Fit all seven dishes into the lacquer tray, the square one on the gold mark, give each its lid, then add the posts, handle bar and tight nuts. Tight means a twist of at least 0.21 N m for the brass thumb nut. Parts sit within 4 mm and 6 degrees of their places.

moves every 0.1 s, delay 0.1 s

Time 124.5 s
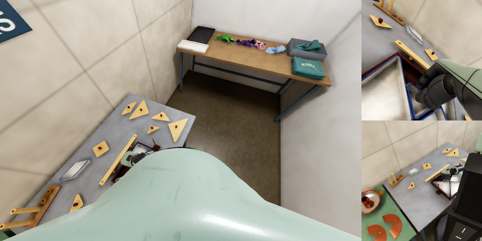C557 R425700295500600504407499536002t519545648i531566650m508566650r487551567e518659229

Rt500496500i500505500m499505500r500500501
Rt500492500i500507500m500508500r500498506
Rt500493501r500497508
Rt500497501i500504501r500497508
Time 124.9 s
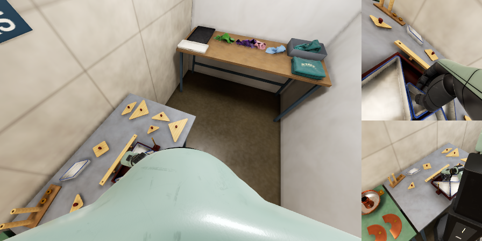C557 R425699295500600504407499536013t519540648i531571649m508572649r487550571e518659229

Rr500499506
Rr500500504
hold
hold
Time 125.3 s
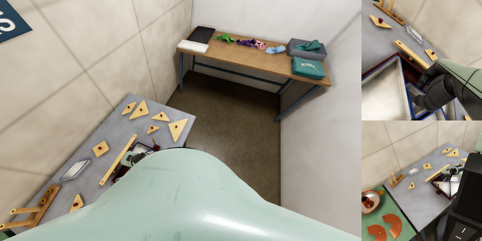C557 R425699295500600504407499536017t519538649i531574650m508574649r487548579e518659229

Rr500500501
hold
R500498500
R500494501
R499487501
R499481500
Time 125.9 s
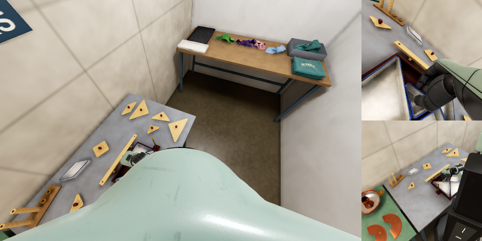C557 R425698295500600504407499536017t519538649i531574650m508574649r487548580e518659229

R496477499499501499500
R491475500498502498500
R487476502498502496500
R484480502497502495500
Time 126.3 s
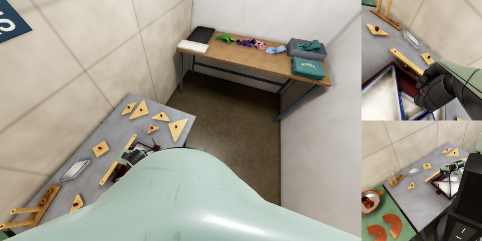C557 R423687295502600503408501538017t519538649i531574650m508574649r487548580e514660234

R485486502497501496500
R489491501498501497500
R494495500
hold
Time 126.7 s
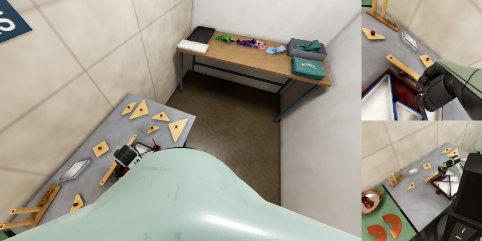C557 R418682296507600500409507540017t519538649i531574650m508574649r487548580e505662242

R500499500
hold
hold
R502504501499500499500
R506509501
